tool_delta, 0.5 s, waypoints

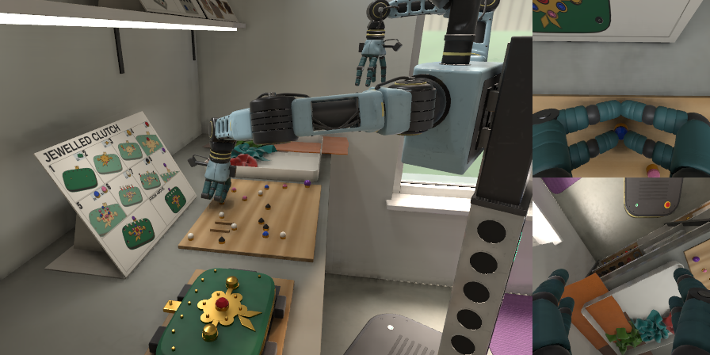R 362 149 1308, 0 100 0, -62 0 -78, 112, tips 19 -66 131, 19 66 131, -19 66 131, -19 -66 131. L -148 461 982, -14 99 2, 18 0 98, 0, tips 19 6 108, 19 -7 108, -19 -11 110, -19 10 110. Base. Camera 476, 0 36 93, 100 0 0

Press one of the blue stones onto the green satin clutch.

R500500500 L501499491t500499499i500502498m500505497r500495497 B500500500
